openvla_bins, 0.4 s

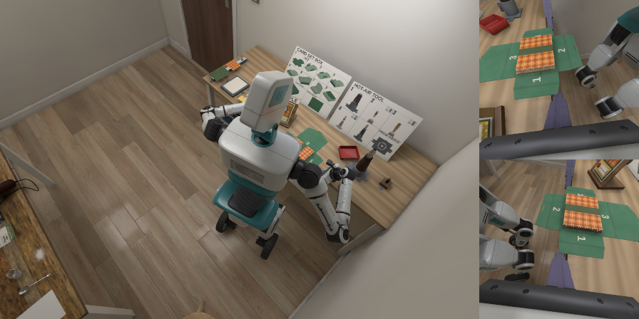R 430 80 1552, -41 2 91, 74 -57 35, 0. L 218 -120 1673, 42 80 43, -74 57 -35, 0. Base. Camera 1365, -1 -52 -85

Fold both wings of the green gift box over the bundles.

123 106 112 128 128 128 0 137 120 103 128 128 128 0 128 128 128
